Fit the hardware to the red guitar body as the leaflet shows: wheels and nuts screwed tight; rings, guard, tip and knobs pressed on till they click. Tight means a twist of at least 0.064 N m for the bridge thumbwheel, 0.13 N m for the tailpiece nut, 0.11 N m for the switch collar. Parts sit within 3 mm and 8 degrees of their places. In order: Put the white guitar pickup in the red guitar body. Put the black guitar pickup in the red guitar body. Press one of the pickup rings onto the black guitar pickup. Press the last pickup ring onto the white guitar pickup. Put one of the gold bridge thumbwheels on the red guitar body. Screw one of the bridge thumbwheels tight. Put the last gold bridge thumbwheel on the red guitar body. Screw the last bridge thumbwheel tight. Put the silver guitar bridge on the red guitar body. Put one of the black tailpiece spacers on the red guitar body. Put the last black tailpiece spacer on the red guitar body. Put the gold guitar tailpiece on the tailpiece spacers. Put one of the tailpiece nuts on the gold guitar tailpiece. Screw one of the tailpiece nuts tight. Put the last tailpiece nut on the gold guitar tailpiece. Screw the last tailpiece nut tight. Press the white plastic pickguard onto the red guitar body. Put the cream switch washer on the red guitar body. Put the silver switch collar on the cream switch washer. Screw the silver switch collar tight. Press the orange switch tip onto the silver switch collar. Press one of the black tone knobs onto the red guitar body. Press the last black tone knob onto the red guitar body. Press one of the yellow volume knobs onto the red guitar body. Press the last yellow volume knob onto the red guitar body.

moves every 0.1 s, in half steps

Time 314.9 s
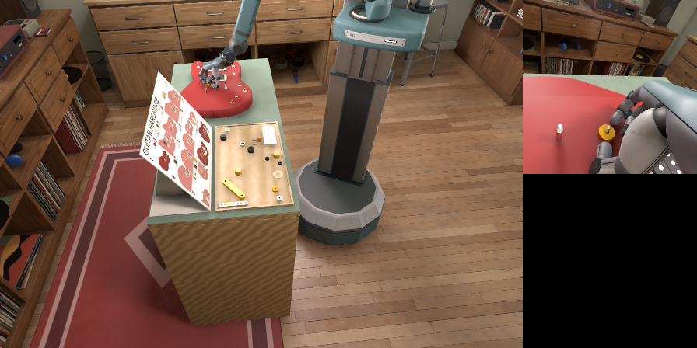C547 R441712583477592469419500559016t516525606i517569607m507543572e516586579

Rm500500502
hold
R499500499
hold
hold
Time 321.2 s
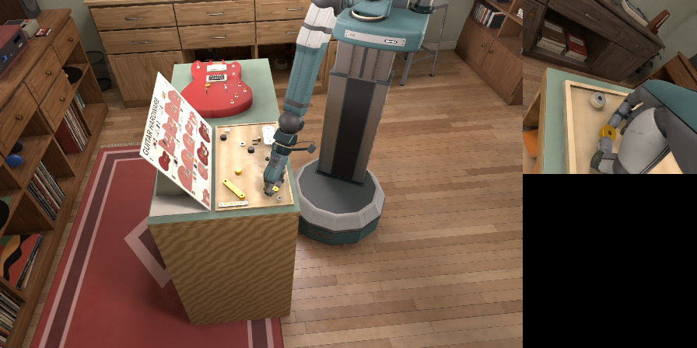C547 R508722436500600500441500419006t518531606i518561608m507543569e548593498

hold
Rt499502499m500500497
hold
hold
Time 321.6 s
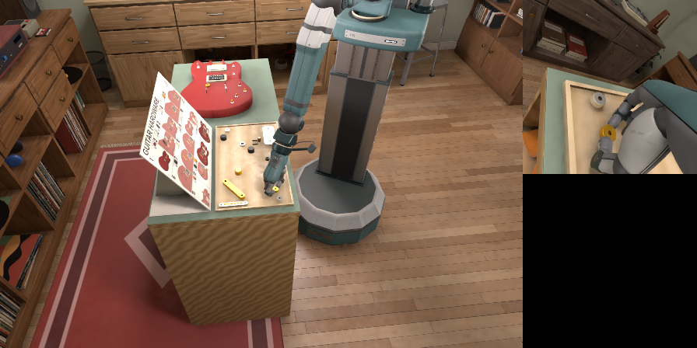C547 R508722436500600500441500419006t518531606i518562608m507543566e548593498

Rm500501498
hold
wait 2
R496480507
R491460522500504500500
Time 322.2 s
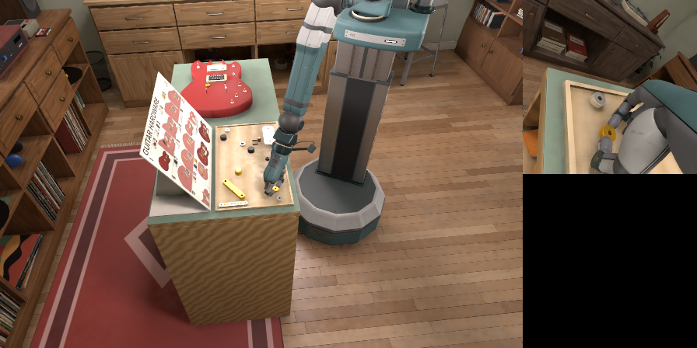C547 R508721437500600500441500419007t518531606i518562608m507544564e548592498

R481456553500508500500
R472466583500514500500
R466476602501518499500
R463484608501520499500
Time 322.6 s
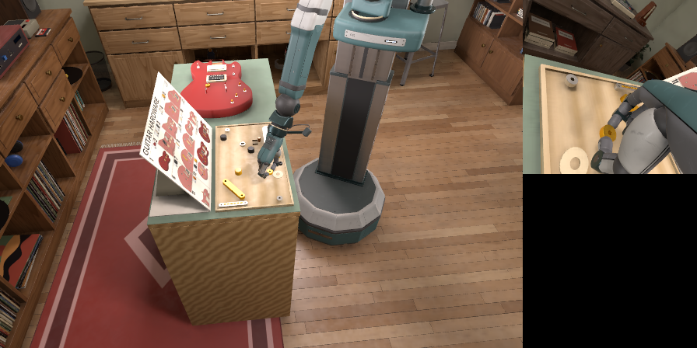C547 R503713452500600500434500425007t518531606i518562608m507544564e544581504

R462488609500520500500
R462490609500520500500
R461490611500520500500
R461492611501522499500
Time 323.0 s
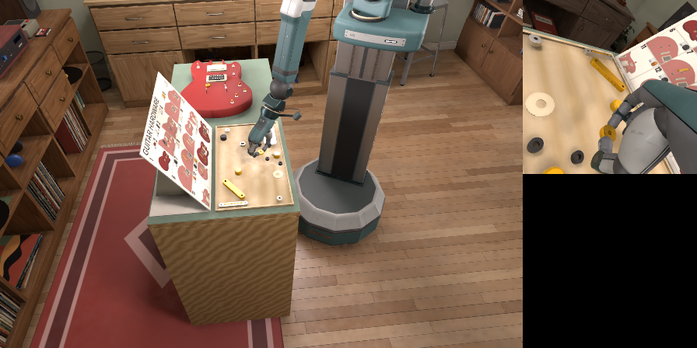C547 R496711473500600499424500435007t518531606i518562608m507544564e537575514

R461490611501522499500
R462490612501522499500
R462490612501524501500
R462490612500524500500
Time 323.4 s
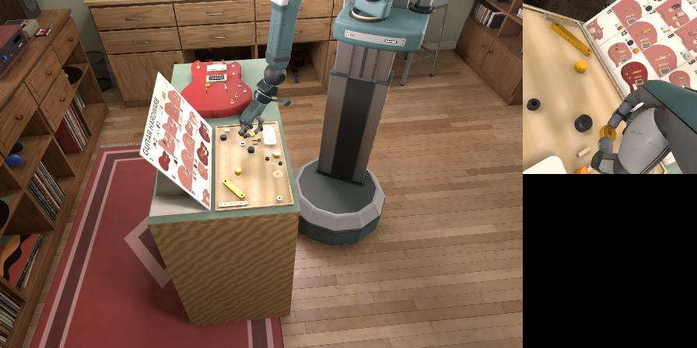C547 R489709496500600500414500449007t518531606i518562608m507544564e531571526

R459490612500526500500
R459490612500526500500
R462490612501524501500
R463490613503524500500
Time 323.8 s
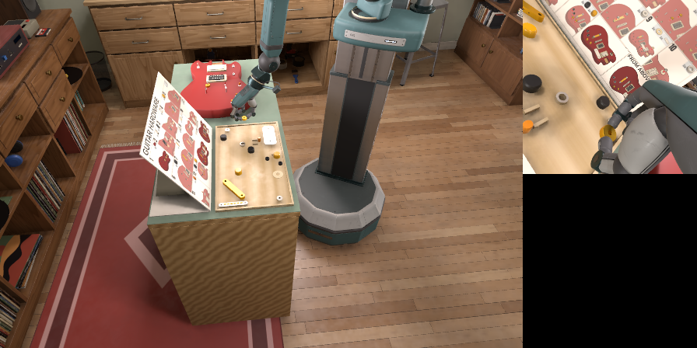C547 R481707518500600500406500465007t518531606i518562608m507544564e526569539

R462490612501526499500
R462490612500526500500
R463490613500526500500
R463490613501526501500
